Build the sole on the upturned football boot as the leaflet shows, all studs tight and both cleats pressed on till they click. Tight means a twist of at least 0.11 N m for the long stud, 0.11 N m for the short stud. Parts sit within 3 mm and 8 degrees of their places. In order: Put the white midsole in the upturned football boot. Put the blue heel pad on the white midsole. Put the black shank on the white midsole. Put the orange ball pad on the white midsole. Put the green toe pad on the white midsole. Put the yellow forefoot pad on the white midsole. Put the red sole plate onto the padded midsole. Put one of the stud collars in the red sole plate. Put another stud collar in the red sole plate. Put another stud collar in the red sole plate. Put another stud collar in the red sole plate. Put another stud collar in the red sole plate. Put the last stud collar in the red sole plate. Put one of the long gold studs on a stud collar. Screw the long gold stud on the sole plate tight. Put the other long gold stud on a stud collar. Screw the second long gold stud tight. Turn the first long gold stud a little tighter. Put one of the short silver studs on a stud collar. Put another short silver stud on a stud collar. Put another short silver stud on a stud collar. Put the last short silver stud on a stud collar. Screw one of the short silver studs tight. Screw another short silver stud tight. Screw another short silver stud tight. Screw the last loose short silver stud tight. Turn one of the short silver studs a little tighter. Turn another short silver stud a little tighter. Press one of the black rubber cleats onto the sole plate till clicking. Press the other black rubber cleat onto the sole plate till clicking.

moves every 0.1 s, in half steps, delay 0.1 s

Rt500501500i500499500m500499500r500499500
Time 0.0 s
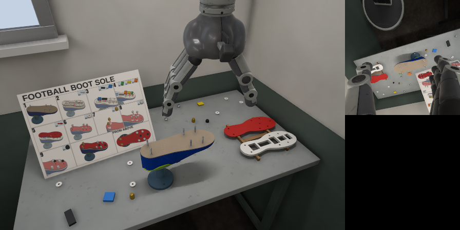C537 R521569354500600500400500499152t500408676i530590678m500590678r470590678e581470282

R507506505500504500500t500509500i500491500m500491500r500491500
R516518515500508500500t500512500i500488500m500488500r500488500
R531534531500516500500t500511499i500489499m500489499r500489499
R546548548500524500500t500508499i500490499m500490499r500490499
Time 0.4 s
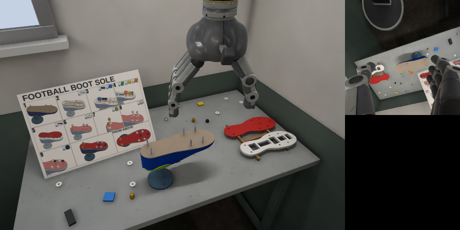C537 R523572356500600500400500503139t500417677i530580679m500580679r470580679e581471282

R555558555500528500500t500507500i500489500m500489500r500489500
R561564558500530500500t500506500i500488500m500488500r500488500
R564566556501530501500t500507500i500488500m500488500r500488500
R565568554501530501500t500507499i500488500m500488500r500488500
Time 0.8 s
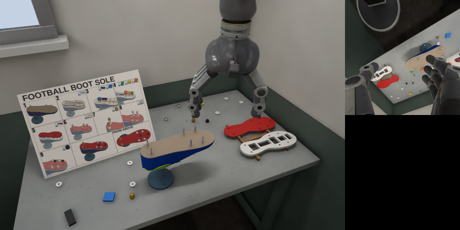C537 R535585368500600499403501525118t500425676i530566678m500566678r470566678e581473291

R564566553501530501500t500508499i500495500m500495500r500495500
R562566557501530499500t500509499i500495500m500495500r500495500
R561566558501530499500t500510500i500497500m500497500r500497500
R562568557503530500500t500501500i500499500m500499500r500499500
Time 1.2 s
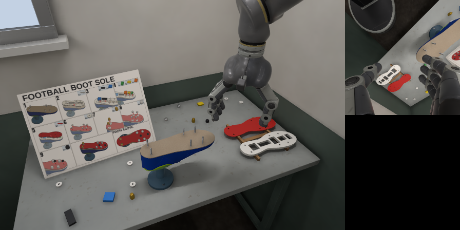C537 R547598379500600499410501544102t500433676i530559678m500559678r470559678e581478301

R565566557503530500500t500506501i500495500m500495500r500495500
R564566556501530501500t500503500i500499500m500499500r500499500
R561566558501530501500t500503500
R561564558501530499500t500510500i500496500m500496500r500496500
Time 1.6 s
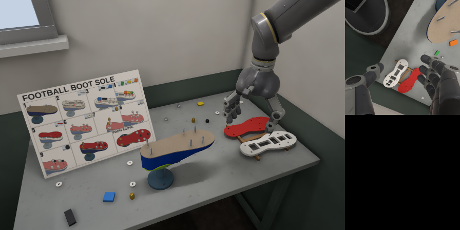C537 R561613392500600499423501564093t500439676i530555678m500555678r470555678e582486314

R561564558501530499500t500503500i500501500m500501500r500501500
R561564558503530500500t500505500i500498500m500498500r500498500
R564564559503530500500t500498500i500502500m500502500r500502500
R565564557503530500500
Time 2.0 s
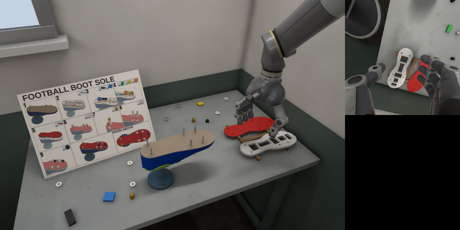C537 R575627405500600499440501580087t500444676i530554678m500554678r470554678e584498327

R558560553503528500500t500498500
R547550546501524501500
R534536534501516501500
R520522522503510500500
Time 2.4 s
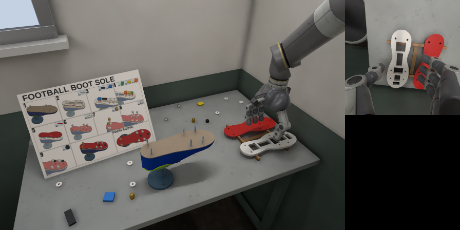C537 R587640416500600499458501591089t500443676i530555678m500555678r470555678e588512338

R508510512503506500500
hold
hold
hold
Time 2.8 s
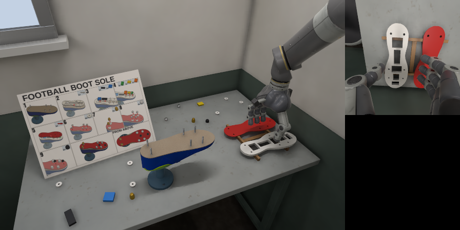C537 R590644419500600500463500593089t500442676i530555678m500555678r470555678e589515341

hold
R496510493
R492522485
R490536480
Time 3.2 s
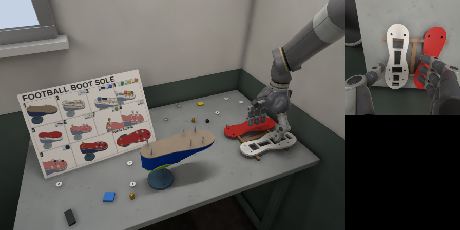C537 R589645418500600500463500593089t500442676i530555678m500555678r470555678e589515340

R488546478
R491542484
R495532494
R499522499
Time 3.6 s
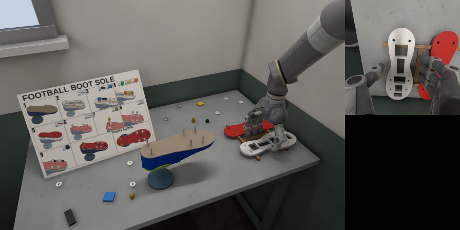C537 R587654415500600500463500593089t500442676i530555678m500555678r470555678e588518342

R500516500
R501508501
hold
hold
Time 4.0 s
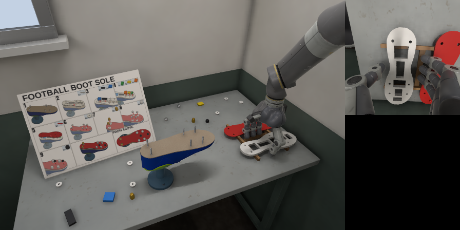C537 R587657415500600500463500593089t500442676i530555678m500555678r470555678e588520343

hold
Rt500505500i500495500m500495500r500495500
hold
Ri500495500m500495500r500495500
R500500500499500499500t500504500i500495500m500495500r500495500
Rt500505500i500495500m500495500r500495500
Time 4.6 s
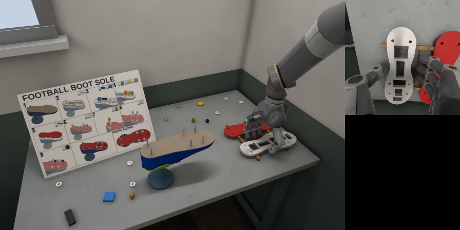C537 R587657415500600500463500593081t500447676i530550678m500550678r470550678e588520343

Ri500495500m500495500r500495500
Rt500505500i500495500m500495500r500495500
Rt500505500i500495500m500495500r500495500
Rt500505500i500495500m500495500r500495500
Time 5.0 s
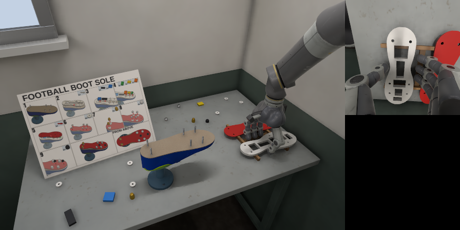C537 R587657415500600499463501593070t500451676i530545678m500545678r470545678e587521343

Rt500505500i500495500m500495500r500495500
Rt500505500i500495500m500495500r500495500
Rt500500499i500495500m500495500r500499500
Ri500495500m500495500
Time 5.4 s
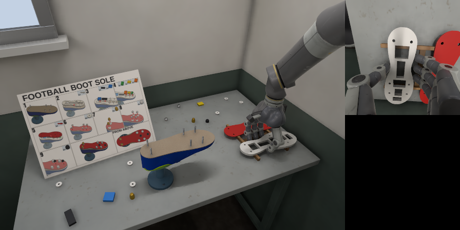C537 R587657415500600499463501593062t500455676i530540678m500540678r470541678e587521343

Rt500499500i500495500m500495500
Ri500495500m500495500
Ri500501500m500495500
Ri500501500m500495500
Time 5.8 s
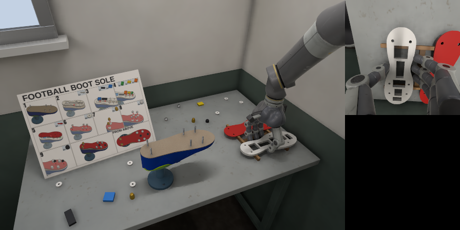C537 R587657415500600499463501593057t500453676i530535678m500533678r470541678e587521343

Rm500495500
Rt500506499i500496499m500498499r500497499
Rt500516497i500491498m500493498r500492499
Rt500525494i500487497m500489497r500488498
Rt500526494i500487497m500487496r500487498
Rt500526494i500485497m500485496r500486498
hold
R500492500
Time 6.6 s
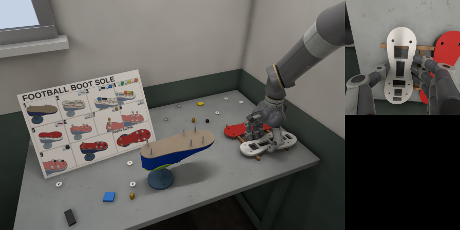C537 R587657415500600499463501593052t500456675i530534678m500531678r470539678e587521343

R499478499
R493456498
R482432495
R468416491
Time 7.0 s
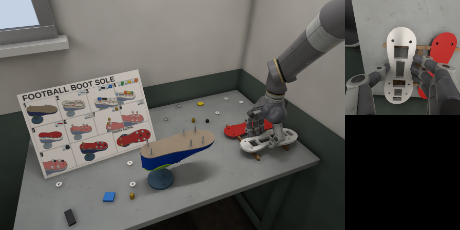C537 R587652415500600500463501593052t500456675i530534678m500531678r470539678e587517341

R455408489
R448406487
R446406484
R443410481
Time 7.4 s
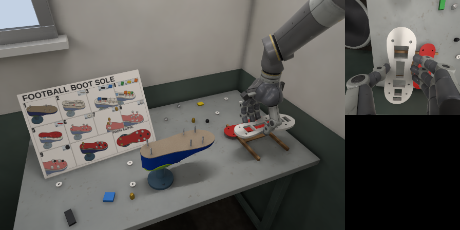C537 R576630412500600500463500593052t500456675i530534678m500531678r470539678e583505333

R436416480e467460457
R426424478
R415436477
R409450480
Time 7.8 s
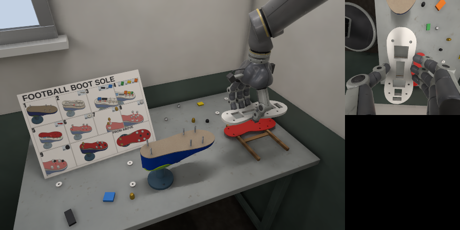C537 R564614408500600500463500593052t500456675i530534678m500531678r470539678e577495323

R403466479500502500500
R398480476
R397490475
R398498476
